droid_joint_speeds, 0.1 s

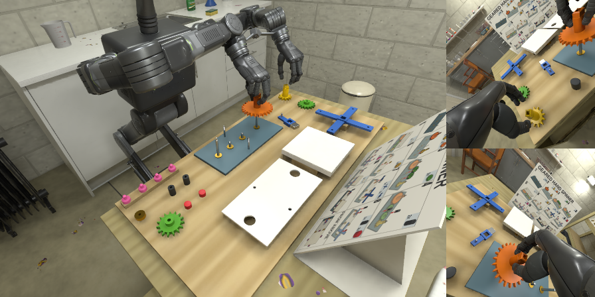R joints 116 2 -88 101 -111 98 -81, 452 97 134, 2 -2 -100, 100 -5 2, 16, tips 15 30 124, 24 61 125, 7 62 125, -10 43 56, -22 41 51. L joints 67 94 -44 130 83 -65 29, 406 348 98, 0 -1 -100, -98 20 0, 40, tips 15 -19 124, 24 -75 125, 6 -74 125, -10 -40 66, -22 -39 60. Torso joints 179. Base. Camera 879 -467 519, -57 52 -64, 72 69 -8

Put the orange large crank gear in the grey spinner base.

[-0.04, -0.02, -0.05, 0.00, -0.03, 0.00, 0.07, 0.99, 0.000, 0.000, 0.000, 0.000, 0.000, 0.000, 0.000, 0.000, 0.000, 0.000, 0.000, 0.000, 0.000, 0.000, 0.000, 0.00, 0.00, 0.00, 0.00, 0.00, 0.00, 0.00, 0.58, 0.000, 0.000, 0.000, 0.000, 0.000, 0.000, 0.000, 0.000, 0.000, 0.000, 0.000, 0.000, 0.000, 0.000, 0.000, 0.000, 0.000, 0.000, 0.00]
